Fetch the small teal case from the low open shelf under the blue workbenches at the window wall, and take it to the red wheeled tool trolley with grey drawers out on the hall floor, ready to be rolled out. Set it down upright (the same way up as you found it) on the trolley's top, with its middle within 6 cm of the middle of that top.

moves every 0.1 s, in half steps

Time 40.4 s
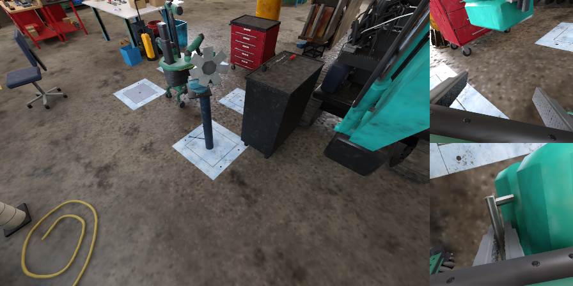C549 R434859999521596520571471565011e442739964 L359869999591540511494540409110e264769999

B521489488
B519491489
B516493492
B512495494
B508496496
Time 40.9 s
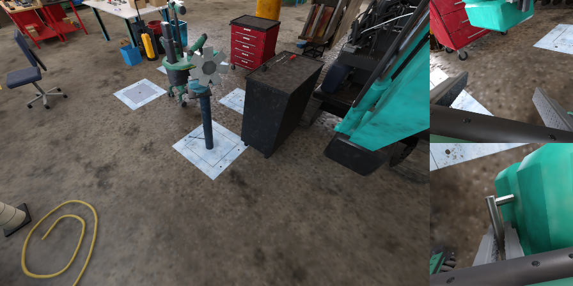C549 R445859999520596519573472563011e454739964 L371869999591540509491540409110e278769999

B505498498
hold
hold
hold
hold
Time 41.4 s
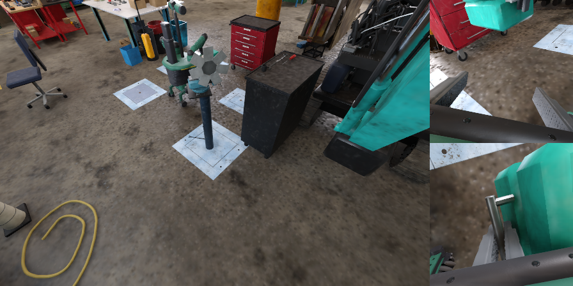C549 R447859999522596520573470562011e455739964 L372869999592539508491540409110e280769999

hold
hold
R499490499
R497486497 L499492499
R500474497e500482497 L499482499e501486501
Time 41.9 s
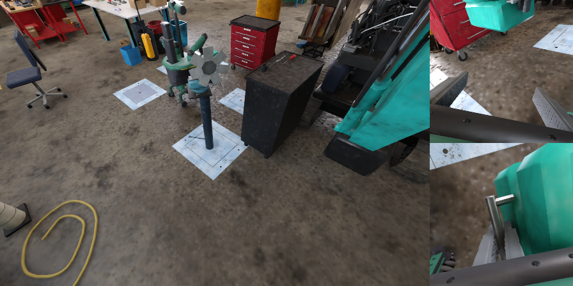C549 R446858999522596520573471562011e455739964 L372868999591540508491540409110e280769999

R504458502e502468496 L500468497e501472501
R504446502e496454498 L500454497e501460501
R501438501e490444498 L499446499e500450500
R504438502507500490500e489444500 L499448499e500454500
R504448502e491450502 L500456497e501462501
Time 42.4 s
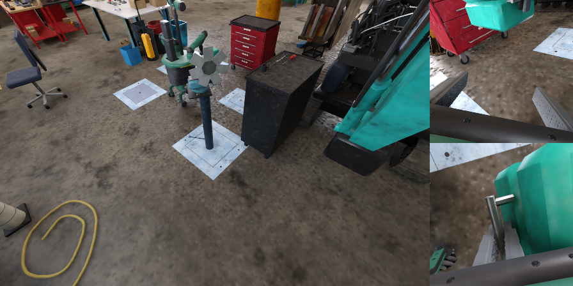C549 R446847999521596520573471562011e456729962 L372857999591540508491540409110e280758999

R504450502e493452504 L501460499e501464501
R504444502e491446502 L501454499e501458501
R503440500e489444502 L500450497e500456500
R503446500e490448504 L497454497e500460500
R503448500e490450504 L499458499e501462501
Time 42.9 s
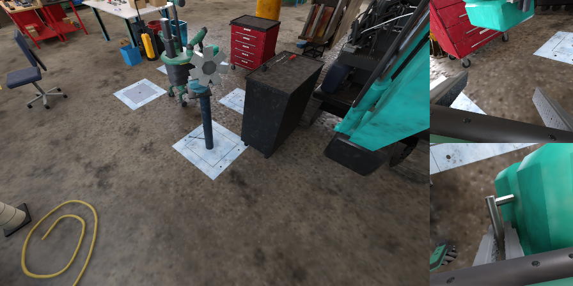C549 R446836999521596520573471562011e456719962 L372846999591540508491540409110e280748999

R503448500e491450502 L499458499e501462501
R503446500e491448502 L500454497e501460501
R503446500e490448504 L500454497e501458501
R503448500e490448504 L500456497e501460501
R504448502e490450504 L499456499e501462501
